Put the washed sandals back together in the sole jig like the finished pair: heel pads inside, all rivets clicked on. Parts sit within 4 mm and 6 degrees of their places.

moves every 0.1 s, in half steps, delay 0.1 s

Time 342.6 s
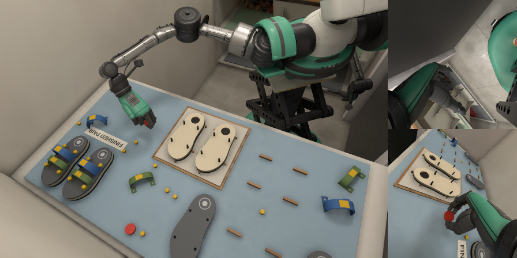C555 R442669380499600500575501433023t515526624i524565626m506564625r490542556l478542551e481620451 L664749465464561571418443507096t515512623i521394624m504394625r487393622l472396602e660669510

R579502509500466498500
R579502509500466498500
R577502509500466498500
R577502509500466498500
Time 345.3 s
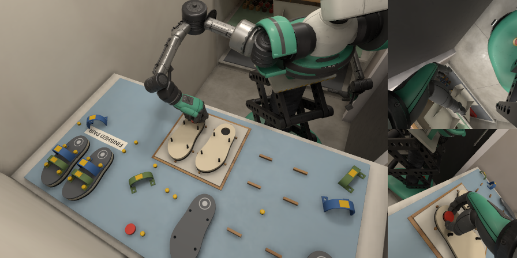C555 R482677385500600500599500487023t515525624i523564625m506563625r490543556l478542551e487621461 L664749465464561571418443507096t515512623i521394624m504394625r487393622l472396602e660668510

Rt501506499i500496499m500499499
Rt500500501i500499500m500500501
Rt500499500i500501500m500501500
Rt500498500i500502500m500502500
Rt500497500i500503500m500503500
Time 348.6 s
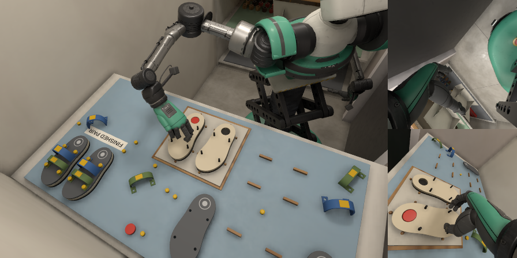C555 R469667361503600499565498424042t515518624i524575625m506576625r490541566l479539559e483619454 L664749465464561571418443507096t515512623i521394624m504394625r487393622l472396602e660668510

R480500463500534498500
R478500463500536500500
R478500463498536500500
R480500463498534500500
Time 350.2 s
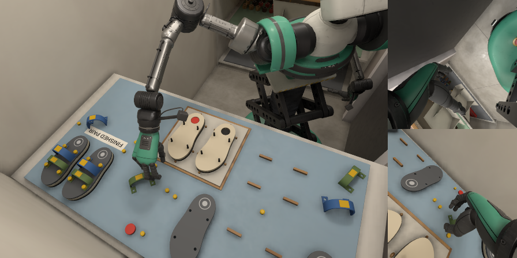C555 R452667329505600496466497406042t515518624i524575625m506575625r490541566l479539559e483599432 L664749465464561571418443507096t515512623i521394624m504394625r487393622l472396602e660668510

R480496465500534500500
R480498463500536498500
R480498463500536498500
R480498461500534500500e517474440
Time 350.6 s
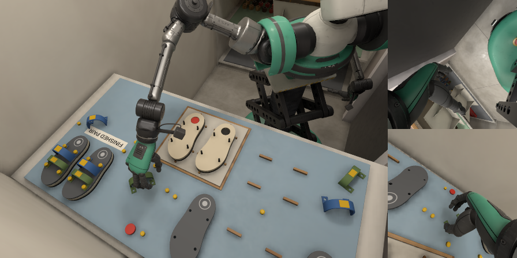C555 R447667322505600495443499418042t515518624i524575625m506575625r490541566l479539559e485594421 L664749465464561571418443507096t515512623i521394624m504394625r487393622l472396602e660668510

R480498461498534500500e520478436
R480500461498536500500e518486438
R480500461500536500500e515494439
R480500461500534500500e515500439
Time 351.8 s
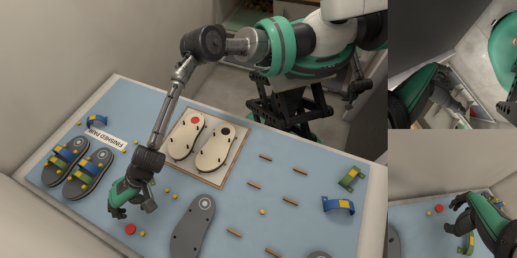C555 R435669297502600492403501477042t515518624i524575625m506575625r490541566l479539559e494600382 L664749465464561571418443507096t515512623i521394624m504394625r487393622l472396602e660668510

R483530472
R481532476
R484530478
R488524482
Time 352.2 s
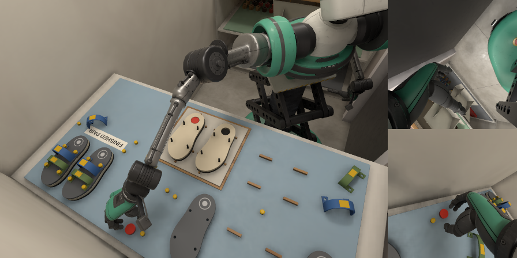C555 R431676292502600493403501477042t515518624i524575625m506575625r490541566l479539559e495610375 L664749465464561571418443507096t515512623i521394624m504394625r487393622l472396602e660668510

R493514489
R497504496
hold
hold
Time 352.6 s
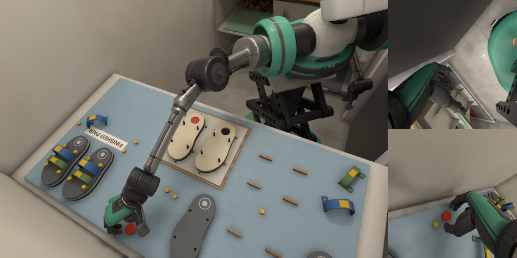C555 R430678291502600492403500477042t515518624i524575625m506575625r490541566l479539559e496613373 L664749465464561571418443507096t515512623i521394624m504394625r487393622l472396602e660668510

hold
R498506500
R498512498
R496518498
R498520496
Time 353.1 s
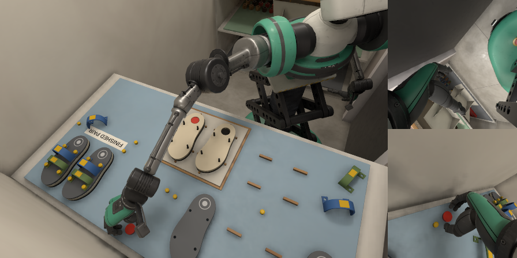C555 R430680290502600492403500477042t515518624i524575625m506575625r490541566l479539559e496615372 L664749465464561571418443507096t515512623i521394624m504394625r487393622l472396602e660668510

R498516498
R502510498
R502506500
hold
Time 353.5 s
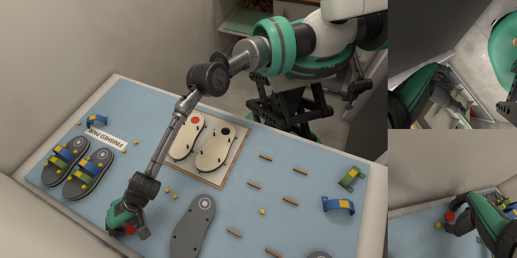C555 R430683290502600492403500477042t515518624i524575625m506575625r490541566l479539559e496616371 L664749465464561571418443507096t515512623i521394624m504394625r487393622l472396602e660668510

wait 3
R500502500
hold
hold
Rt500505500i500496500m500495500
hold
Rt500505500i500495500m500495500
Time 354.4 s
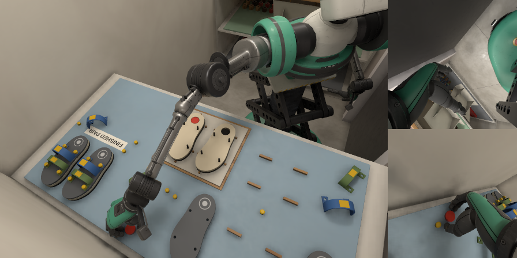C555 R430683290502600492403500477035t515522624i524572625m506572625r490541566l479539559e496616371 L664749465464561571418443507096t515512623i521394624m504394625r487393622l472396602e660668510

Rt500504500i500496500m500495500
Rt499504500i500496500m500495500
Rt499504500i500496500m500495500
Rt500504500i500496500m500496500
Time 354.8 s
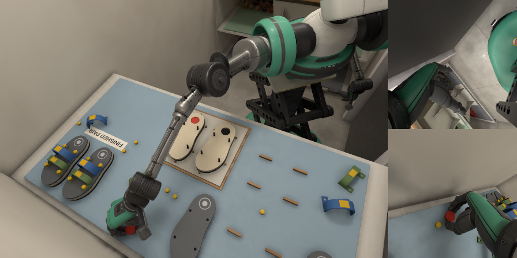C555 R430683290502600492403500477026t515526625i524566625m506567625r490541566l479539559e496616371 L664749465464561571418443507096t515512623i521394624m504394625r487393622l472396602e660668510

Rt500499500i500496500m500501500
Rt500501500i500499500m500499500
Rt500506498i500499499m500498499l500500499
Rt501512498i499497499m500496499r500500497l500500497
Rt501513497i499495499m500494499l501500497
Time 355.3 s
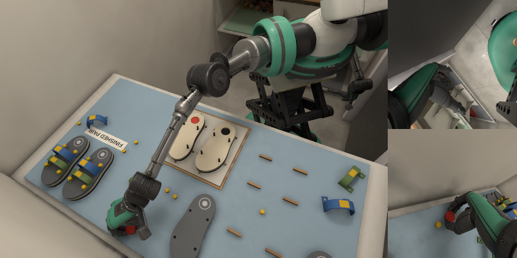C555 R430683290502600492403500477025t515526624i524566625m506567625r490541565l479539559e496617371 L664749465464561571418443507096t515512623i521394624m504394625r487393622l472396602e660668510

Rr500500497
R500498500m500494498r500500497l501501498
R498494500i499494498l500500498
R498486502r500500497l500500498
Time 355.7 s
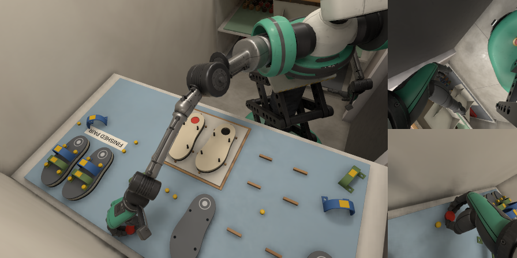C555 R430683290502600492403500477023t515528624i524565625m506567625r490541561l479540556e496616371 L664749465464561571418443507096t515512623i521394624m504394625r487393622l472396602e660668510

R500478504r500501497l500500498
R501480506
R500488502i499495499r500501497l500501498
hold
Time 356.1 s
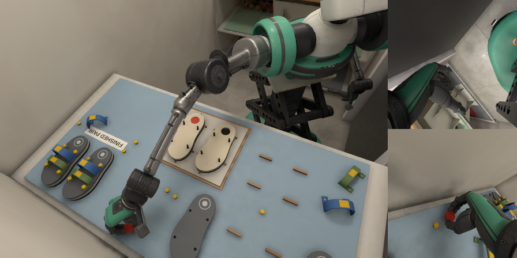C555 R430679291502600492403500477023t515527624i524565625m506566625r490541558l479540553e495614373 L664749465464561571418443507096t515512623i521394624m504394625r487393622l472396602e660668510

hold
Rr500501499l500501499
hold
hold
R500496500
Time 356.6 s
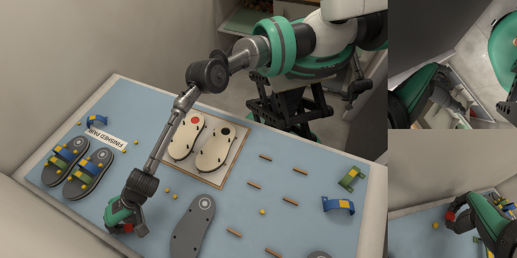C555 R430679290502600492403500477023t515527624i523565625m506566625r490542556l478541551e496614373 L664749465464561571418443507096t515512623i521394624m504394625r487393622l472396602e660668510

hold
hold
hold
R509484509
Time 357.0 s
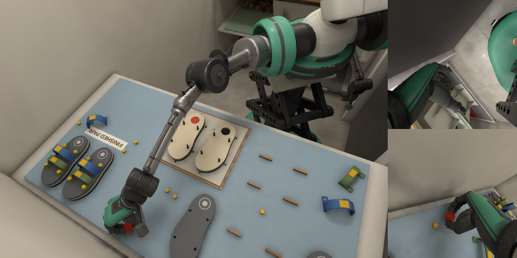C555 R430679290502600492403500477023t515527624i523565625m506566625r490542556l478541551e496614373 L664749465464561571418443507096t515512623i521394624m504394625r487393622l472396602e660668510

R518470518
R527458527500496500500e495436542
R530456534500490500500e494434550
R532468538500480500500e489442561
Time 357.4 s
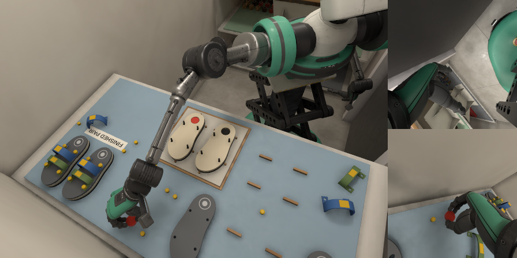C555 R435671295502600492403500474023t515527624i523565625m506566625r490542556l478541551e494602381 L664749465464561571418443507096t515512623i521394624m504394625r487393622l472396602e660668510

R534488538502470500500
R536496537500466498500
R536500535500464498500
R536500535500464500500
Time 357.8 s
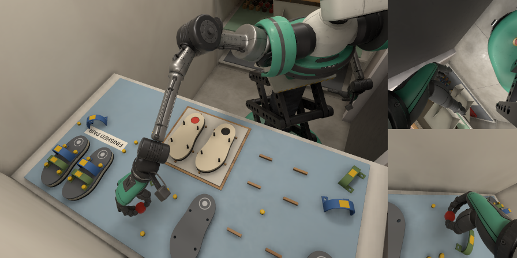C555 R442669303504600492412500452023t515527624i523565625m506566625r490542556l478541551e491594395 L664749465464561571418443507096t515512623i521394624m504394625r487393622l472396602e660668510

R536500535502466500500
R536498535502466498500
R536498537500466498500
R534498536500466498500
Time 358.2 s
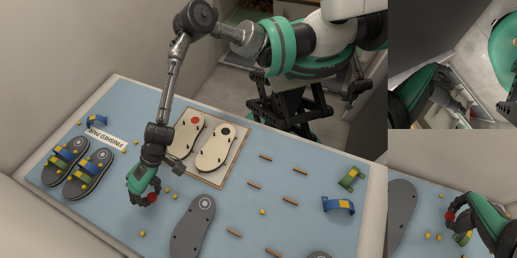C555 R450669311506600494427500431023t515527624i523565625m506566625r490542556l478541551e488592408 L664749465464561571418443507096t515512623i521394624m504394625r487393622l472396602e660668510

R534500536500464500500
R534500536500464500500
R534498536500466498500
R536496537502466498500
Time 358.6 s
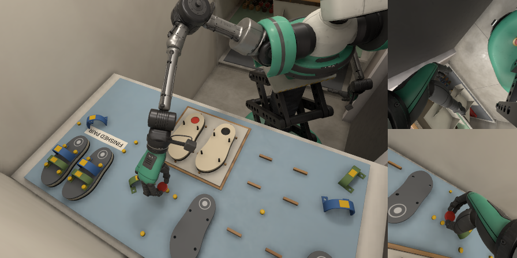C555 R457669319507600495448500415023t515527624i523565625m506566625r490542556l478541551e486593420 L664749465464561571418443507096t515512623i521394624m504394625r487393622l472396602e660668510

R538496537502464500500
R538498537500464500500
R536498537500466498500
R536500537502466498500
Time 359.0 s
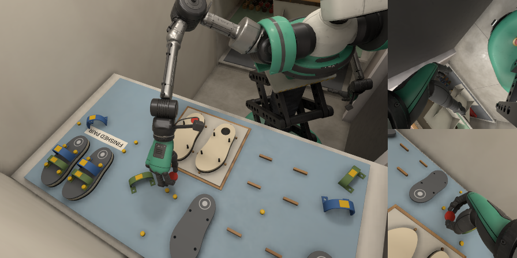C555 R465669327508600497471500404023t515527624i523565625m506566625r490542556l478541551e484598431 L664749465464561571418443507096t515512623i521394624m504394625r487393622l472396602e660668510

R534500536502464500500
R532500534500464500500
R532498532500466498500
R534498534500466498500
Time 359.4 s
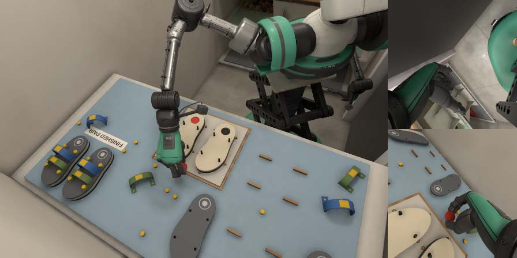C555 R473669334508600500497500400023t515527624i523565625m506566625r490542556l478541551e482604440 L664749465464561571418443507096t515512623i521394624m504394625r487393622l472396602e660668510

R536500537502464500500e501518528
R536500537502464500500t500511497r499501499
R534498534500466500500
R536498535500466498500
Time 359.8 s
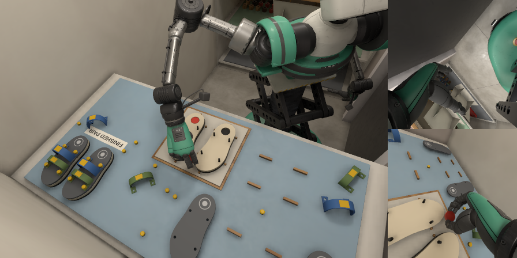C555 R480669342508600502523500403023t515527624i523565625m506566625r490543556l478542551e483608446 L664749465464561571418443507096t515512623i521394624m504394625r487393622l472396602e660668510

R536500537502466498500
R536500537502466500500
R536500535500464500500
R538500535500464498500
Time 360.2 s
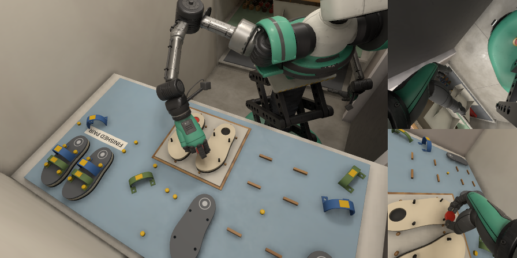C555 R488669350507600504547500412023t515527624i523565625m506566625r490543556l478542551e483613450 L664749465464561571418443507096t515512623i521394624m504394625r487393622l472396602e660668510

R536500535502466498500
R534500534502466500500
R534498534500466500500
R536496537500466498500
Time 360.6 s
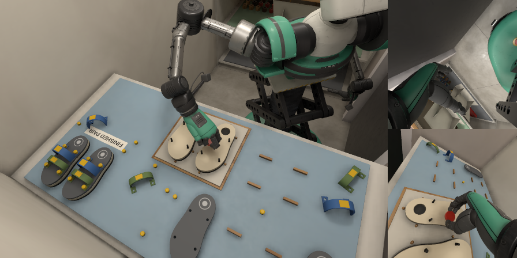C555 R496669357505600505568500427023t515527624i523565625m506566625r490543556l478542551e483616453 L664749465464561571418443507096t515512623i521394624m504394625r487393622l472396602e660668510

R534498538502464498500
R534500536502464500500
R534500532500466500500
R535502530500466500500
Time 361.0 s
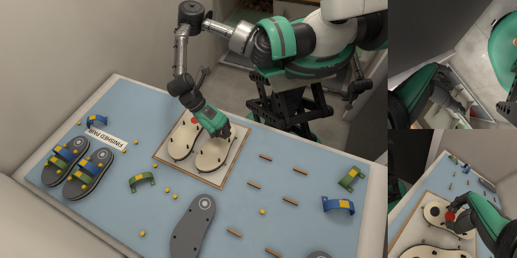C555 R503668365504600507585500447023t515527624i523565625m506566625r490543556l478542551e484618455 L664749465464561571418443507096t515512623i521394624m504394625r487393622l472396602e660668510

R531504530502468500500
R523512523502476498500
R516518514500488498500
R507522507
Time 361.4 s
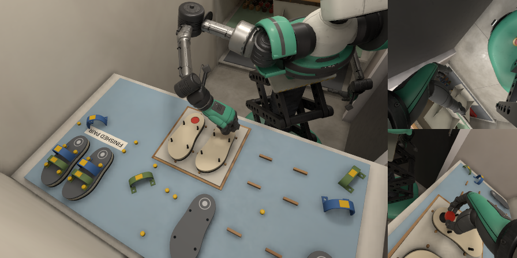C555 R509671370503600508593500462023t515527624i523565625m506566625r490543556l478542551e484619455 L664749465464561571418443507096t515512623i521394624m504394625r487393622l472396602e660668510

R502522502
R500520502
R500514500
R500506500
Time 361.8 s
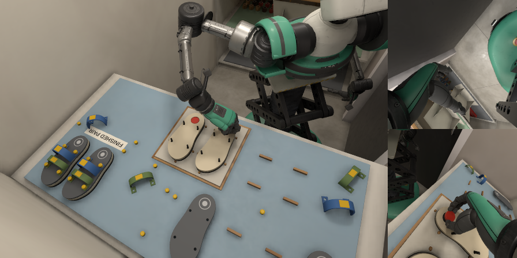C555 R509675371503600508593500462023t515527624i523565625m506566625r490543556l478542551e484620455 L664749465464561571418443507096t515512623i521394624m504394625r487393622l472396602e660668510

hold
hold
hold
R500502502
R498504504
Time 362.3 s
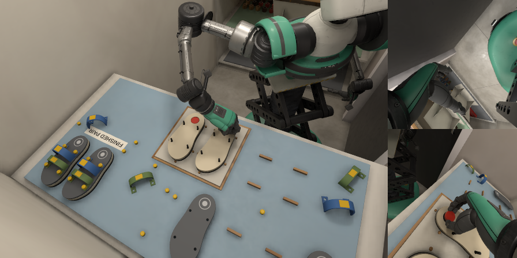C555 R509676371503600508593500462023t515527624i523565625m506566625r490543556l478542551e484620455 L664749465464561571418443507096t515512623i521394624m504394625r487393622l472396602e660668510

R498506504
R500506502
hold
hold
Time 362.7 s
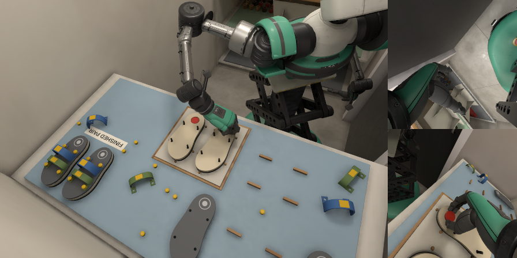C555 R509677371503600508593500462023t515527624i523565625m506566625r490543556l478542551e484620456 L664749465464561571418443507096t515512623i521394624m504394625r487393622l472396602e660668510

R500500498
R500500496
hold
hold
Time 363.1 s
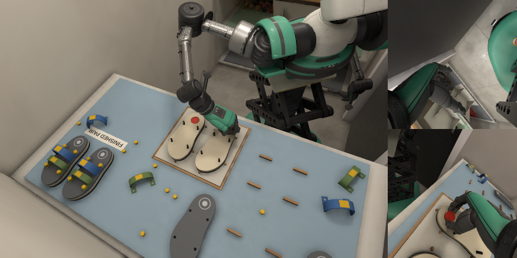C555 R509677371503600508593500462023t515527624i523565625m506566625r490543556l478542551e484620455 L664749465464561571418443507096t515512623i521394624m504394625r487393622l472396602e660668510

hold
Rt500505499i500498499m500497499
Rt500499500i500499500m500499500
Ri500501500m500501500
Rt500499500i500502500m500502500
Rt500499500i500503500m500503500
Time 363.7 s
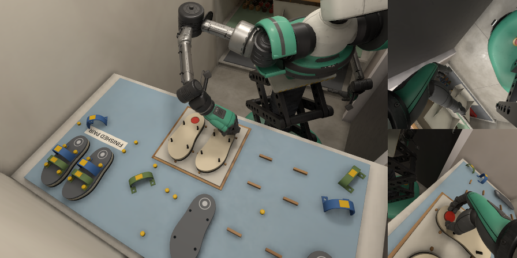C555 R509677371503600508593500462026t515525624i524566625m506566625r490543556l478542551e484620455 L664749465464561571418443507096t515512623i521394624m504394625r487393622l472396602e660668510

Rt500498500i500503500m500504500
Rt500493500i500508500m500509501r500498504l500500502
Rt500494500m500510501r500499504l500499503
Rm500510501r500498507l501497504
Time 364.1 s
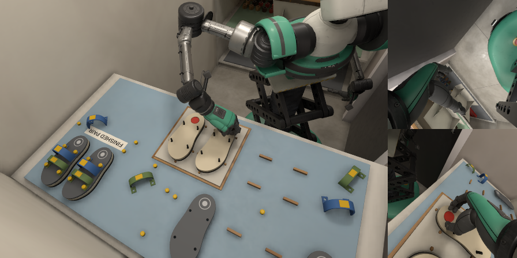C555 R509677371503600508593500462036t515521624i524572625m506572625r490542558l478541552e484620455 L664749465464561571418443507096t515512623i521394624m504394625r487393622l472396602e660668510

Ri500502500l501498505
Rm500505500r500500503l500500503
Rr500500502l500500503
Rm500502501r500500502
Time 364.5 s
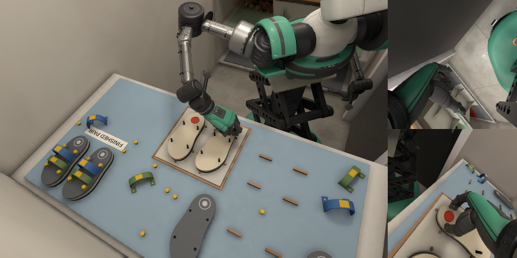C555 R509676371503600508593500462044t514518624i524575625m506579625r490541563l478540557e484620455 L664749465464561571418443507096t515512623i521394624m504394625r487393622l472396602e660668510

hold
Rm500500501r500500502l500500501
Rm500499501
hold
Rm500499501
R500496498m500499500
R501486494m500498500
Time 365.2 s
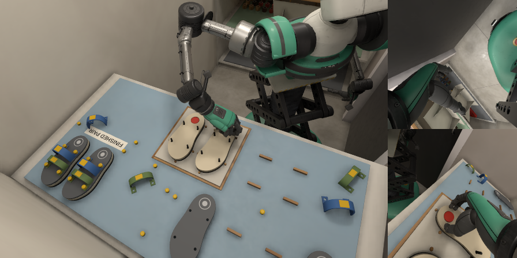C555 R509676371503600507593500462043t514518624i524575625m506578626r490541566l478539559e484620455 L664749465464561571418443507096t515512623i521394624m504394625r487393622l472396602e660668510

R504480484m500498500
R509484473m500498500
R512494463
R513506461
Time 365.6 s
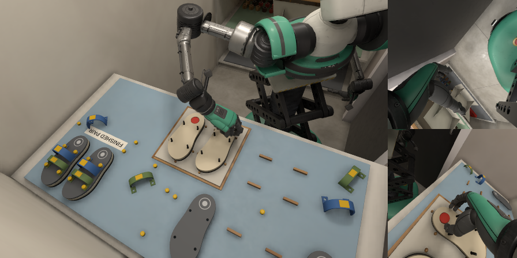C555 R510673366503600508593500462042t514518624i524575625m506576626r490541566l478539559e481620450 L664749465464561571418443507096t515512623i521394624m504394625r487393622l472396602e660668510

R512512471
R508514487
R506510501
R507504509
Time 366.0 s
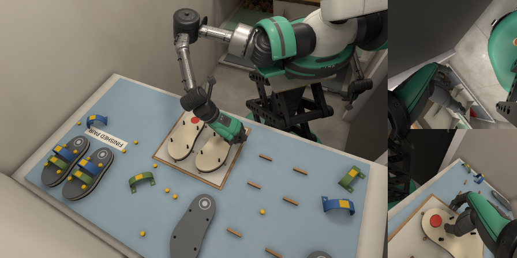C555 R512676362503600508593500462042t514518624i524575625m506575626r490541566l478539559e479620446 L664749465464561571418443507096t515512623i521394624m504394625r487393622l472396602e660668510

R507500511
R507500513
R507500511
hold
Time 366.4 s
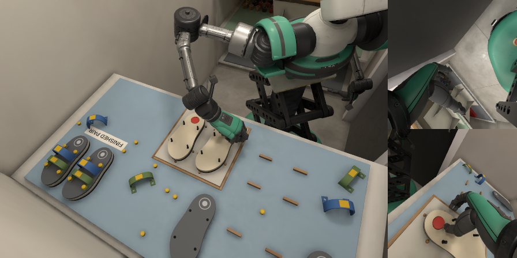C555 R514676364503600508593500462042t514518624i524575625m506575626r490541566l478539559e480620449 L664749465464561571418443507096t515512623i521394624m504394625r487393622l472396602e660668510

hold
hold
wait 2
R500500502
hold
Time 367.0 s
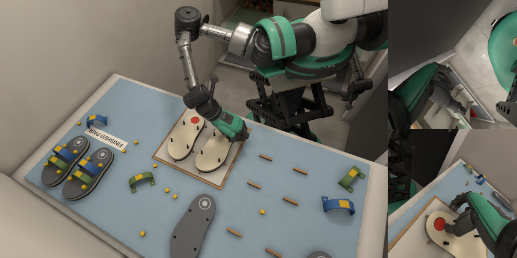C555 R514676364503600508593500462042t514518624i524575625m506575626r490541566l478539559e481620449 L664749465464561571418443507096t515512623i521394624m504394625r487393622l472396602e660668510

hold
hold
R498488500
R498474498
R495464491
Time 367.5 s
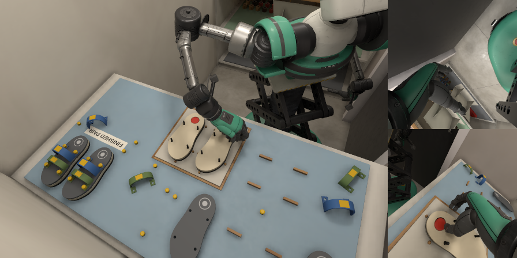C555 R514674364503600508593500462042t514518624i524575625m506575626r490541566l478539559e481619449 L664749465464561571418443507096t515512623i521394624m504394625r487393622l472396602e660668510

R490462479t501497500i500503500m500503500
R479472457498502502500i500504500m500504500
R471484438t500498500i500502500m500502499
R465496423496504502500t500495500i500505500m500505499
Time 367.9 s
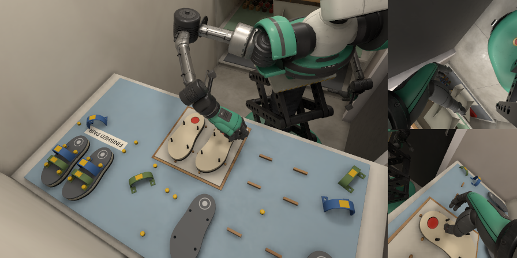C555 R510668358502600507592500462047t515516624i524578625m506578626r490541566l478539559e478620441 L664749465464561571418443507096t515512623i521394624m504394625r487393622l472396602e660668510

R464502415494504503500t500497500i500502500m500502500
R462504415494504503500t500493500i500507500m500507500
R460504417494504503500t500498500i500502500m500502500
R459502419496506503500t500493500i500507500m500506500
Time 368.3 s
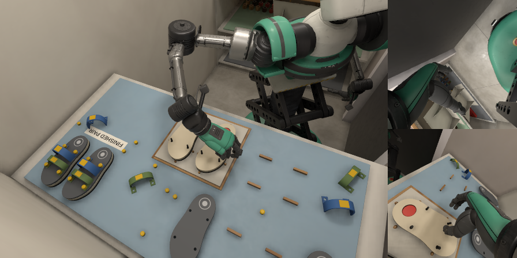C555 R502668340502600503591500459058t515511624i524583625m506583625r490541566l478539559e475623426 L664749465464561571418443507096t515512623i521394624m504394625r487393622l472396602e660668510

R459500419496506503500t500498500i500502500m500502500
R460500417494504503500t500493500i500507500m500507500
R464500417494504503500t500498500i500502500m500502500
R466500417493504505500t500493500i500507500m500507500
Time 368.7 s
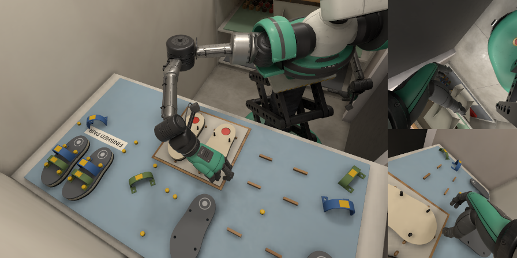C555 R494668322500600500590500456069t515505625i524589625m506589625r490541566l478539559e475627410 L664749465464561571418443507096t515512623i521394624m504394625r487393622l472396602e660668510

R463500421493504505500t500497500i500502500m500502500
R461500421493504505500t500492500i500507500m500507500
R461500419494504503500t500497500i500503500m500503500
R463506421494504503500t500493500i500507500m500508500
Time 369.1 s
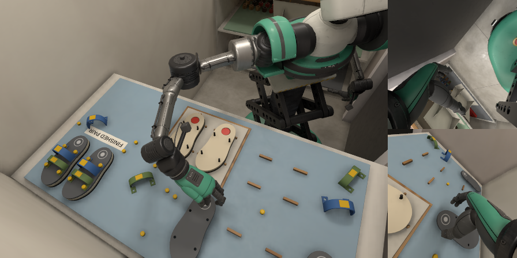C555 R486668305498600497588500453081t515499625i524595626m507595625r490541566l478539559e480633393 L664749465464561571418443507096t515512623i521394624m504394625r487393622l472396602e660668510

R464514429494504503500t500494500i500506500m500507500
R468528446i500505500
R474538461498502504500
R483542476t500499500
